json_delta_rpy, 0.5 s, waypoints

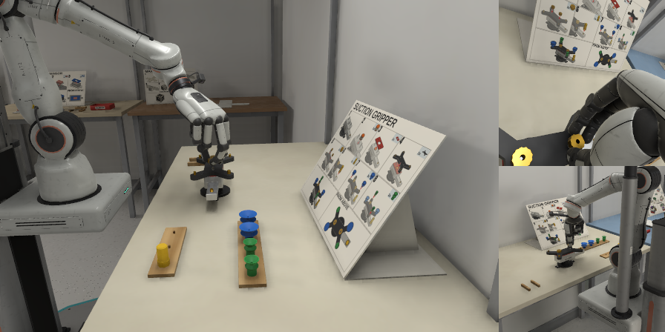R 483 -36 972, 0 0 -100, 75 -66 0, 16, tips 20 47 176, 34 84 178, 8 84 177, -15 61 80, -31 60 72. Base. Camera 559 -977 1253, 3 95 -31, 100 -4 -2

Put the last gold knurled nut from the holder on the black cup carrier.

{"arm": {"position": {"x": 1.2, "y": -1.8, "z": -14.3}, "rotation": {"roll": 0.3, "pitch": 0.1, "yaw": -27.4}, "grip": 0.00, "thumb": {"thumb_x": 2.6, "thumb_y": 15.8, "thumb_z": -4.7}, "index": {"index_x": -1.9, "index_y": -10.0, "index_z": -3.2}, "middle": {"middle_x": 0.5, "middle_y": -6.5, "middle_z": -2.6}, "ring": {"ring_x": 0.1, "ring_y": -0.2, "ring_z": 0.1}, "little": {"little_x": 1.2, "little_y": -1.0, "little_z": 0.3}}, "base": {"forward": 0.1, "left": 0.0, "turn_left": 0.0}}
